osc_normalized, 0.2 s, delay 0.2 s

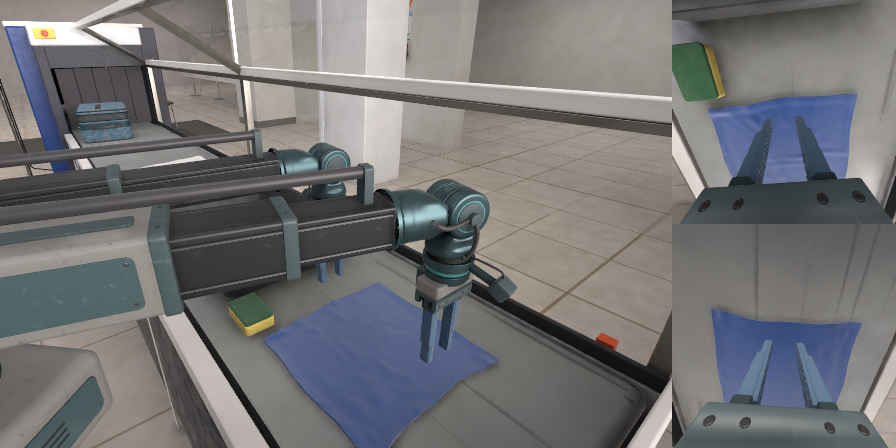R 336 -702 98, 0 0 -100, -71 71 0, 34. L 532 -505 98, 0 0 -100, 71 -71 0, 34. Camera -139 -611 529, 90 13 -42, 13 -99 -1

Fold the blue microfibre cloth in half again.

[-0.001, 0.001, -0.086, 0.000, 0.000, 0.000, 0.15, -0.001, 0.000, -0.088, 0.000, 0.000, 0.000, 0.16]
